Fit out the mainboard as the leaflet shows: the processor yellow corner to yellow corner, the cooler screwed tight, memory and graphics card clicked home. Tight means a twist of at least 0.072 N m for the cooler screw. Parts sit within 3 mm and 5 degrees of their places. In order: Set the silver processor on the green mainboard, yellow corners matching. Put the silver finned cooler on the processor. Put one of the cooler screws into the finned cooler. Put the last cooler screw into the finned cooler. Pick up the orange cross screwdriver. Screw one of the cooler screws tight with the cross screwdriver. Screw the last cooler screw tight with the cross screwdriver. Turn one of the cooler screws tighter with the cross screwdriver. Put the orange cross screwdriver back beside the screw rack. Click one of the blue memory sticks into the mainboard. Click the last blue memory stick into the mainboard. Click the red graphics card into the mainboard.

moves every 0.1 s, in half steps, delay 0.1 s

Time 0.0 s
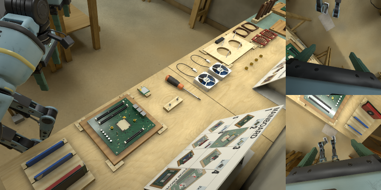C548 R436615369500600500498500400110e417597303 L425616448500600499502501600110e428596517

hold
B502501497
B506505489
B512510478
B518514466
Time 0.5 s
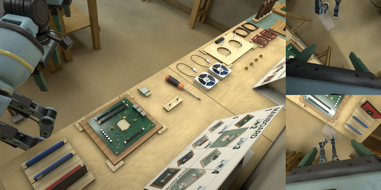C548 R436615367500600500496500400110e417597302 L427616447501600500504500600110e431596516

B524518456
B529522447
B534525439
B538527432
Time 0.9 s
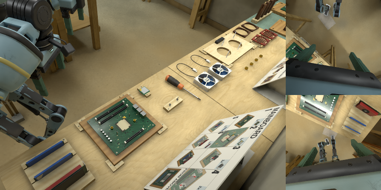C548 R439615362500600500482500402110e412597301 L442616442500600499518501598110e452596511

B541529426
B543531423
B544532421
B544531421
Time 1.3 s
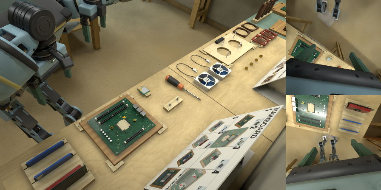C548 R444615353500600500461500408110e403597299 L464616431500600499539501592110e488596496

B543530421
B542529425
B539528429
B536526435
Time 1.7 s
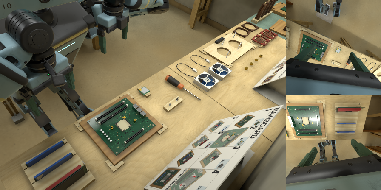C548 R445615343500600500441500419110e393597299 L483616413500600499559501581110e521596471

B531523443
B526520452
B521516461
B515512471
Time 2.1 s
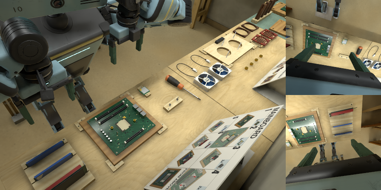C548 R446615335500600500428500430110e386597301 L494616399500600499572501570110e542596448

B509508482
hold
hold
hold
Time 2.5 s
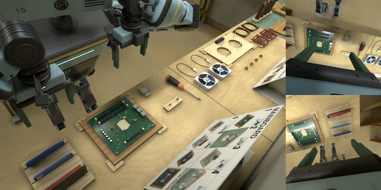C548 R445615333500600500425500434110e384597302 L496616395500600499575501567110e549596439

hold
hold
hold
hold
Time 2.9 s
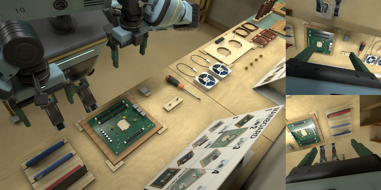C548 R445615333500600500425500433110e384597302 L496616395500600499575501567110e548596439

hold
L501502502
L504506502500500500492e502492513
L509518506e505490530
L514530514500500500479e510494544
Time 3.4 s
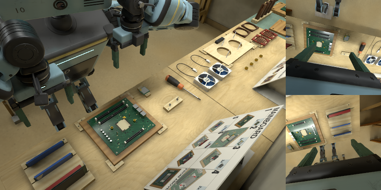C548 R445615333500600500425500433110e384596302 L496617395500600499575501567103e549595440

L523546523e514500558
L529558529500500500486e516506568
L530564535
L530564538500498500486
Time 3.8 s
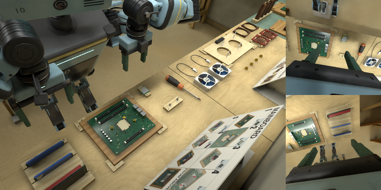C548 R445615333500600500425500433110e384597302 L502628400500600499574500567075e551595452

L529566536
L529570533500500500486e513542556
L531570532500500500500
L533568531500498500492
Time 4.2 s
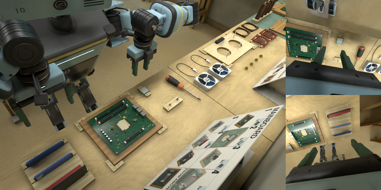C548 R445615333500600500425500433110e384597302 L508643408500600499574501567048e555604464

L531564525
L524558518
L514554510
L506552506
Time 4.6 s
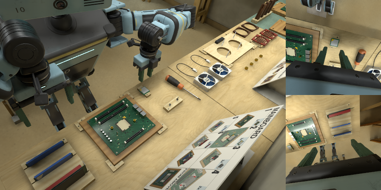C548 R445615333500600500425500433110e384596302 L514656413500600499574501568040e556613475

L502548503
L501544502500500500503
L500536500
L498526501
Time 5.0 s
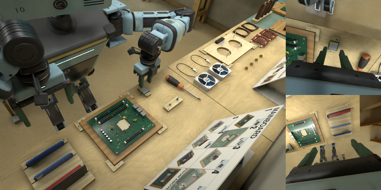C548 R445615333500600500425500433110e384596302 L514666413500600499574501568043e556619477

L498516501500500500495
hold
L499500498
hold
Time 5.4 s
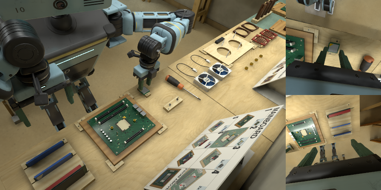C548 R445615333500600500425500433110e384596302 L514669414499600500574501568038e556621478

hold
L500500500
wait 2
L500502500
L502504499e500494500
L503510498
L504516499
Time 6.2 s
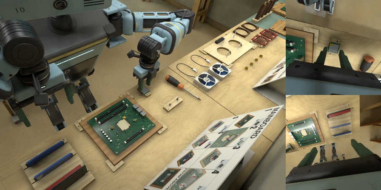C548 R445615333500600500425500433110e384597302 L514670413499600499574501568038e556620477

L503518501
L500520500
L500516500499500498500
L500512500
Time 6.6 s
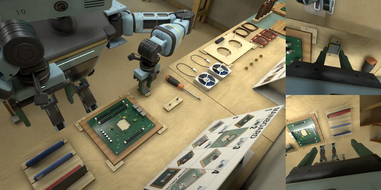C548 R445615333500600500425500433110e384597302 L514673413499600500574501568038e556622478

L500508500
L500508500
hold
L499504503
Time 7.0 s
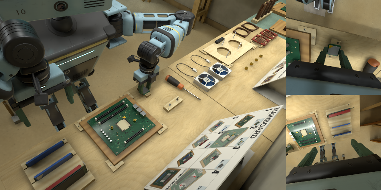C548 R445615333500600500425500433110e384597302 L514675413500600499574501568038e556623478

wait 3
L501504502
hold
L501504502502500499495
hold
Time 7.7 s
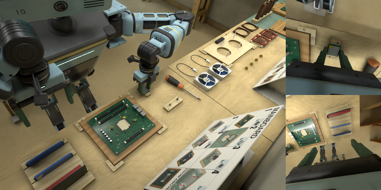C548 R445615333500600500425500433110e384597302 L514676413500600499574501568038e556623478

hold
L500504500501500502495
hold
L500504500500500500495
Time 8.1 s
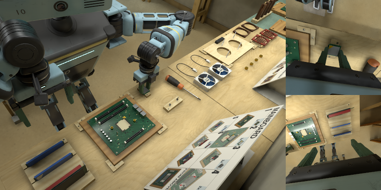C548 R445615333500600500425500433110e384597302 L515676413500600499574500568032e556623478

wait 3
L500502500
L501498502
L499492503
L497480499
L497470495500502500500
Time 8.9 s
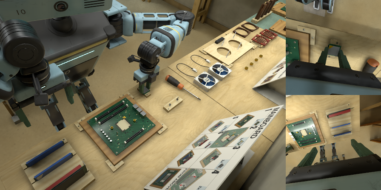C548 R445615333500600500425500433110e384597302 L515675414500600499574500568032e556623478

L497462492500506500500
L497456488500510500500
L493450483500514500500
L493448478501520502500
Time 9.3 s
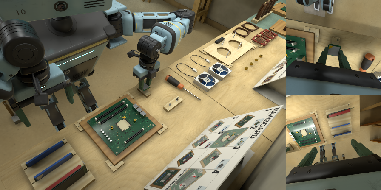C548 R445615333500600500425500433110e384597302 L514667412500600499576500565032e557619476

L490458473501526502500
L486470468500528500500
L485484467500530500500e499484455
L485494467500534500500
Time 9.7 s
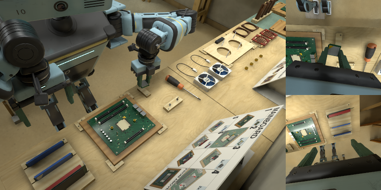C548 R445615333500600500425500433110e384597302 L512658407500600500586501550032e557615467

L487500466500534500500
L486502464500536500500
L485502462498536501500
L485504462497534499500
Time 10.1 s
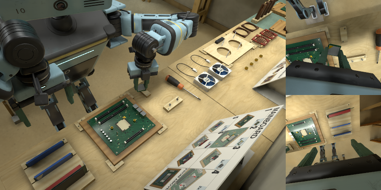C548 R445615333500600500425500433110e384597302 L508657399499600500596500526032e556614458

L485502462499534498500
L483500461500536500500
L485498459500536500500
L485498459500534500500
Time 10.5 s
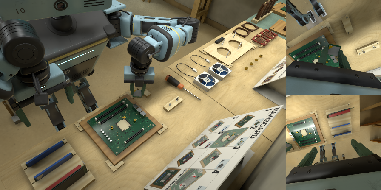C548 R445615333500600500425500433110e384597302 L505658391499600500600501500032e555615448

L485500462500534500500
L486502464500534500500e489496462
Re498500501 L485502462500534500500
L483500461500536500500
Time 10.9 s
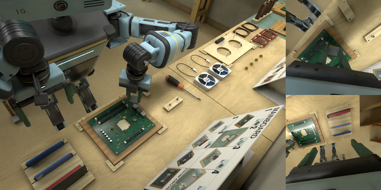C548 R445615333500600500425500433110e384597302 L502658382499600500597501475032e553615439

L482498459497536499500
L483504463500534500500
L485500462498534501500
L483500463498534501500
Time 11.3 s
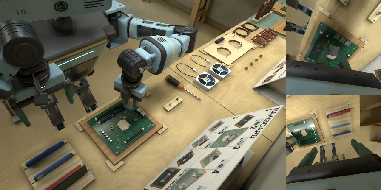C548 R445615333500600500425500433110e384597302 L498658374500600500587501450032e549614430

L483504463500532500500
L486510464500528500500
L489520469500520500500
L491526475499512498500
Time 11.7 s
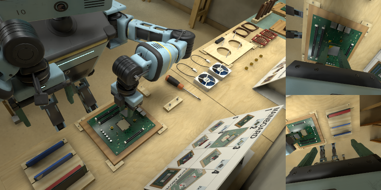C548 R445615333500600500425500433110e384597302 L494659366499600501572501431032e545616423

L492528484499508498500
L497526492
L499524498
L500522500
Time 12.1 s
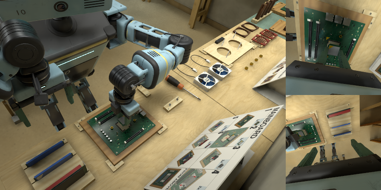C548 R445615333500600500425500433110e384597302 L493665362500600500568500426032e544619419

L498518501
L498512501
L500506500
hold
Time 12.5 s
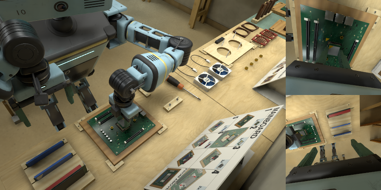C548 R445615333500600500425500433110e384597302 L493669362500600500568500426032e544621419

hold
hold
L501500502
hold
L500502500
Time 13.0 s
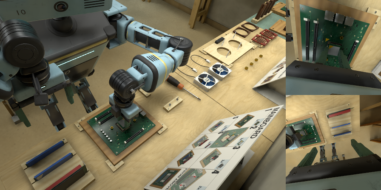C548 R445615333500600500425500433110e384597302 L493669362500600500568500426032e544622420

L499504498
L499506498
L500506500
L501506502
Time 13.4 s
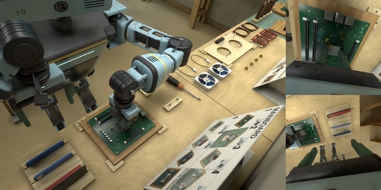C548 R445615333500600500425500433110e384597302 L493670362500600500568500426032e544622419

L501506502
L500504500
hold
hold
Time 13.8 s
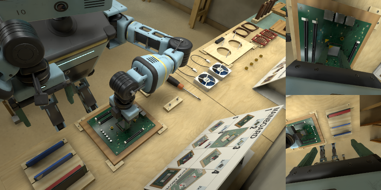C548 R445615333500600500425500433110e384597302 L493671362500600500568500426032e544623420

L497502499
hold
L497502499
hold
hold
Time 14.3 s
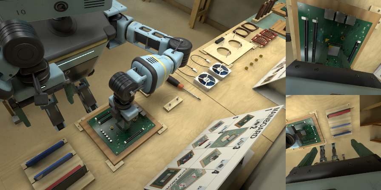C548 R445615333500600500425500433110e384597302 L492671362500600500568500426032e544623419

hold
hold
L500502500
hold
L500502500
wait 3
L500502500500500500514
L500502500500500500505
hold
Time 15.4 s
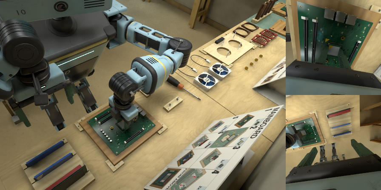C548 R445615333500600500425500433110e384597302 L492672362500600500568500426040e544623419

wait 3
L500500500
hold
L500496500
L502488499
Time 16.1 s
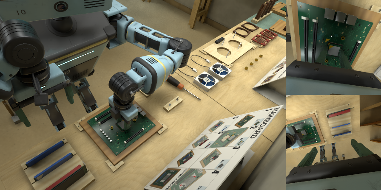C548 R445615333500600500425500433110e384597302 L492672362500600500568500426037e544623419

L502478499
L500466500
L499458498
L500456500
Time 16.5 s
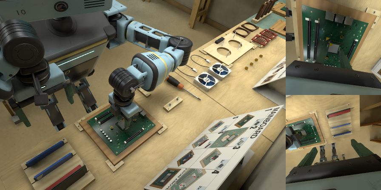C548 R445615333500600500425500433110e384597302 L492666362500600500568500426037e544621419

L500466500
L500478500
L500490500
hold
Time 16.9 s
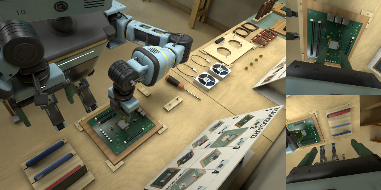C548 R445615333500600500425500433110e384597302 L492660362500600500568500426037e543617419

hold
hold
R503502498 L503500501
R508504494500500500496e497490502 L507500503
R522512486500502500500e496486505 L521498510
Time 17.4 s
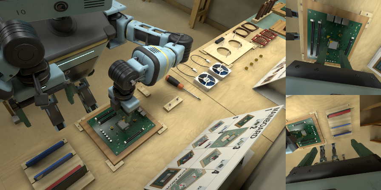C548 R445616333500600500425500433110e384597302 L493659362500600500568500426037e543617419

R536518474500506500495e502484506 L537496519500500500497e519496533
R554532462500508500500e514486507 L554494531500500500507
R569540449500508500493e526488507 L566488538500500500505
R577546439500510500500 L571488542
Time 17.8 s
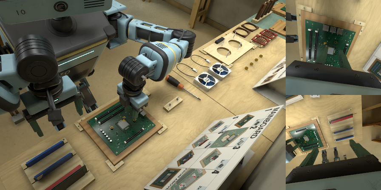C548 R454621326499600501423500437095e385593304 L502658367500600500568500426034e547616426

R581546437499510498494e550514500 L570486540
R579550438499510498500 L568492541
R576552437499510498494 L566494542500500500497
R578552436499510498500 L561500541500500500507
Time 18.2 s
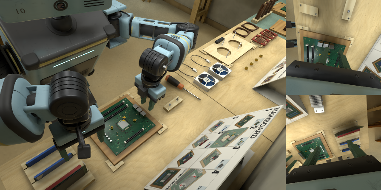C548 R471631313499600501418500443082e396596304 L516656376500600500568500426028e553616440

R581550434499510498494 L556502537
R579548435499510498500 L554504534
R575548436497510499497 L555504533502500499497
R569546442497508499500 L554502531
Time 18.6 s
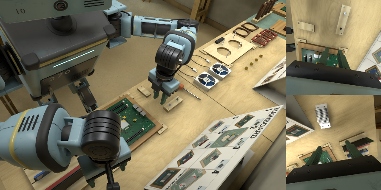C548 R488641299500600501414500449073e410602307 L529656384499600500568500426028e556618453

R564544448500506500500 L554504531500500500506e505500547
R552542456499504498500e570520540 L548510526
R543540464499504498500 L539516522
R535530470 L524518515
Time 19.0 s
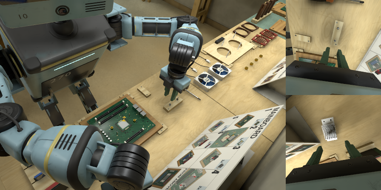C548 R500651288499600501412500453073e427608314 L540658390499600500568501426024e557620463

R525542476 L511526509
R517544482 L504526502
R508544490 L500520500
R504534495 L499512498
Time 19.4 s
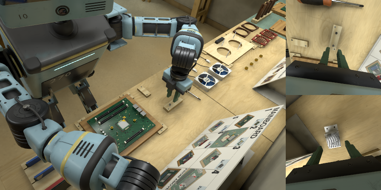C548 R505659284500600501412500453073e438612322 L542663391500600500568500426024e558622466

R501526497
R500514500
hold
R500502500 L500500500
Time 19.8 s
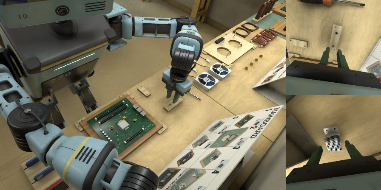C548 R505664283500600500412500453073e437615321 L542664391500600500568500426024e558623466

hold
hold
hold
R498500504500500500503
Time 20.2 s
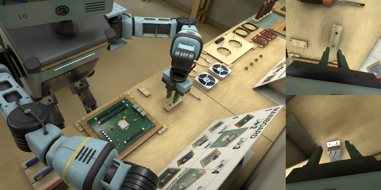C548 R505664283500600500412500453073e437615321 L542664391500600500568500426024e558623466

R496498508
R491498518500502500495
R486502529500504500493
R484502537
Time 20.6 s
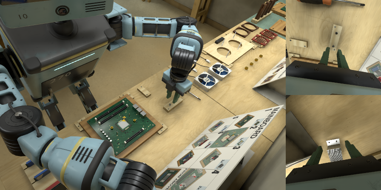C548 R503664286500600500411500454069e434615318 L542664391500600500568500426024e558623466

R484502542500502500500
R483502543500502500500
R484504537
R489510524503502501500
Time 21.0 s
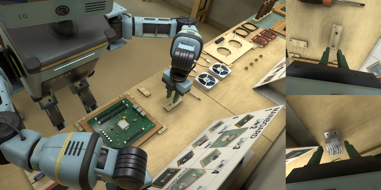C548 R500664295500600499410500456069e425613312 L542664391500600500568500426024e558623466

R495518511
R498526504
R501528502500500500500
R501528502
